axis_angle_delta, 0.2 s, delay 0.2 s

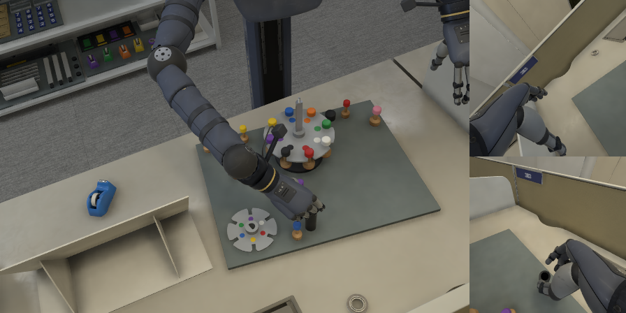R 683 -101 132, -26 43 -87, 86 51 0, 21, tips 15 21 124, 15 72 125, 6 43 74, -10 40 66, -22 39 59. L 571 250 302, 0 0 -100, -100 0 0, 96, tips 15 12 123, 21 -106 124, 4 -106 125, -13 -107 122, -28 -104 102. Camera 1249 -313 1045, -63 6 -77, 21 97 -10

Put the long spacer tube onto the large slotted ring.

right position: 0.1 0.0 -0.9; rotation: -0.23 -0.91 -0.34 0.3; gripper: 2.2; thumb: 0.0 0.0 0.0; index: 0.0 0.0 0.0; middle: 0.0 0.0 0.0; ring: 0.0 0.0 0.0; little: 0.1 -0.1 0.0
left position: 0.0 0.0 0.0
